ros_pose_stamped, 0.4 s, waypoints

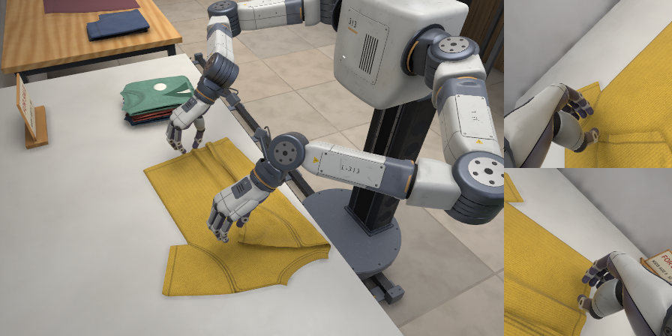R 617 -56 64, 7 0 -100, 99 10 7, 21, tips 16 30 123, 21 65 125, 4 68 125, -12 68 122, -28 71 109. L 618 245 64, 7 0 -100, -99 9 -7, 25, tips 16 -28 123, 21 -66 125, 4 -68 124, -12 -70 122, -27 -72 109. Base. Camera 795 717 685, -32 -67 -67, -90 43 0
right_pose: {position: {x: 0.6166, y: -0.0561, z: 0.0642}, orientation: {x: 0.669, y: 0.743, z: 0.024, w: 0.024}}
right_gripper: {position: 0.0215}
right_thumb: {thumb_x: 0.0156, thumb_y: 0.0300, thumb_z: 0.1235}
right_index: {index_x: 0.0212, index_y: 0.0653, index_z: 0.1250}
right_middle: {middle_x: 0.0045, middle_y: 0.0676, middle_z: 0.1246}
right_ring: {ring_x: -0.0122, ring_y: 0.0684, ring_z: 0.1217}
right_little: {little_x: -0.0279, little_y: 0.0706, little_z: 0.1090}
left_pose: {position: {x: 0.6185, y: 0.2448, z: 0.0644}, orientation: {x: -0.673, y: 0.739, z: -0.025, w: 0.024}}
left_gripper: {position: 0.0249}
left_thumb: {thumb_x: 0.0157, thumb_y: -0.0275, thumb_z: 0.1234}
left_index: {index_x: 0.0209, index_y: -0.0663, index_z: 0.1248}
left_middle: {middle_x: 0.0043, middle_y: -0.0685, middle_z: 0.1245}
left_ring: {ring_x: -0.0124, ring_y: -0.0702, ring_z: 0.1216}
left_little: {little_x: -0.0273, little_y: -0.0723, little_z: 0.1093}
base: {forward: 0.0000, left: 0.0000, turn_left: 0.000}

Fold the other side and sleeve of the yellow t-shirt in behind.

right_pose: {position: {x: 0.7191, y: -0.0534, z: 0.0481}, orientation: {x: 0.664, y: 0.748, z: 0.006, w: 0.008}}
right_gripper: {position: 0.0274}
right_thumb: {thumb_x: 0.0154, thumb_y: 0.0258, thumb_z: 0.1238}
right_index: {index_x: 0.0212, index_y: 0.0679, index_z: 0.1251}
right_middle: {middle_x: 0.0045, middle_y: 0.0674, middle_z: 0.1246}
right_ring: {ring_x: -0.0122, ring_y: 0.0683, ring_z: 0.1217}
right_little: {little_x: -0.0278, little_y: 0.0708, little_z: 0.1090}
left_pose: {position: {x: 0.7585, y: 0.2742, z: 0.0482}, orientation: {x: -0.550, y: 0.835, z: -0.007, w: 0.003}}
left_gripper: {position: 0.0305}
left_thumb: {thumb_x: 0.0155, thumb_y: -0.0234, thumb_z: 0.1247}
left_index: {index_x: 0.0209, index_y: -0.0691, index_z: 0.1259}
left_middle: {middle_x: 0.0043, middle_y: -0.0696, middle_z: 0.1256}
left_ring: {ring_x: -0.0125, ring_y: -0.0702, ring_z: 0.1216}
left_little: {little_x: -0.0273, little_y: -0.0729, little_z: 0.1093}
